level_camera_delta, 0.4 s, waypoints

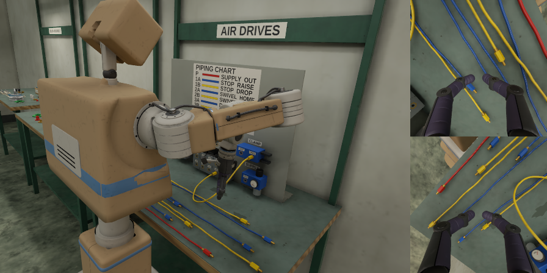R 78 482 824, -10 100 0, -1 0 100, 13, tips 0 -15 146, 0 14 146. L -224 560 1130, 19 98 -2, -96 18 -23, 14, tips 0 15 146, 0 -15 147. Base. Camera 631, 2 31 95, 100 -6 0

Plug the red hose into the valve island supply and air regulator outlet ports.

R439578406478539508499t500499500i500500500 L372512470483449520500t500501500i500499500 B500500500
